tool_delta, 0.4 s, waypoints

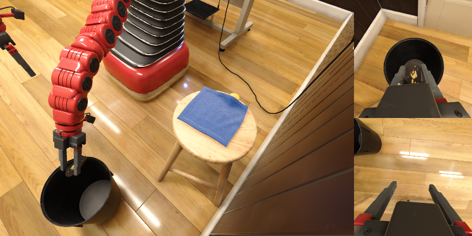R -521 453 501, 0 100 0, -75 0 66, 80. L -318 586 179, -17 82 -55, -96 0 29, 38. Camera 957, 4 83 55, 100 -5 0

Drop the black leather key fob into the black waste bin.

R500500500500500500500 L500500500500500500520
